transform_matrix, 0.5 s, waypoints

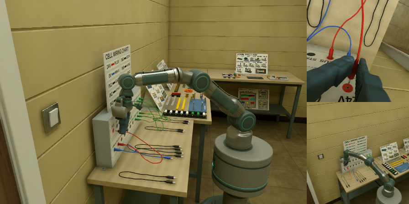R 596 455 198, 4 18 -98, -13 98 18, 9. Base. Camera 125 1365 716, 30 -89 -34, -95 -32 0
matrix: -0.990 -0.133 0.042 0.596 -0.123 0.975 0.183 0.455 -0.066 0.176 -0.982 0.198; gripper: 0.009
base: 0.000 0.000 0.000

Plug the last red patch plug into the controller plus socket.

matrix: -0.987 -0.151 0.047 0.602 -0.140 0.973 0.184 0.456 -0.073 0.175 -0.982 0.199; gripper: 0.005
base: 0.001 0.000 0.000
